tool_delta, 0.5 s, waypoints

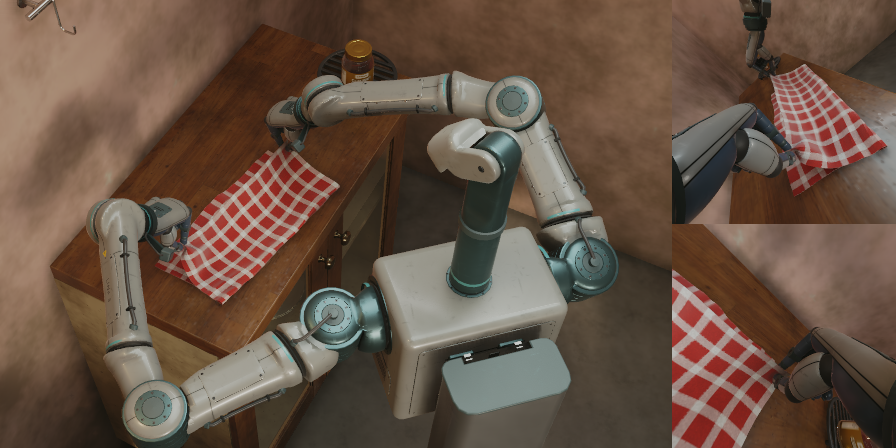R -78 1385 1277, 8 99 11, -82 0 57, 0, tips 17 42 121, 21 56 121, 5 30 75, -8 26 70, -18 29 63. L -266 1383 1029, 4 100 8, -50 9 -86, 0, tips 15 -40 123, 17 -54 121, 7 -33 71, -8 -29 64, -17 -31 56. Camera 2358, 1 79 61, 100 -1 0

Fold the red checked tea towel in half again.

R498501485t500505498i500498499m500500499r500500499l501500501 L504499486500500500501t503474487i504520491m500501499r500500499l501500501
